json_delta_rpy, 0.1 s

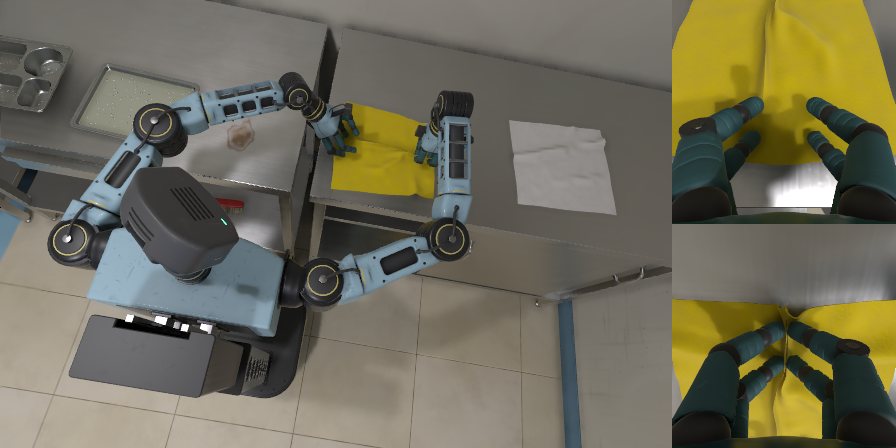R 508 -461 916, 0 0 -100, -100 2 0, 0, tips 19 -6 131, 19 10 130, -19 9 131, -19 -7 131. L 500 -246 930, 0 -67 -74, -100 0 0, 36, tips 19 27 131, 19 -26 131, -19 -31 132, -19 31 132. Camera -83 -220 1822, 36 -3 -93, 16 -98 9

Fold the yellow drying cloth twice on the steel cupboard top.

{"left": {"position": {"x": 0.7, "y": -1.9, "z": 3.0}, "rotation": {"roll": -0.4, "pitch": 0.0, "yaw": 0.2}, "grip": 0.53, "middle": {"middle_x": 0.0, "middle_y": 5.0, "middle_z": 0.7}, "ring": {"ring_x": 0.0, "ring_y": -5.7, "ring_z": 0.8}}}
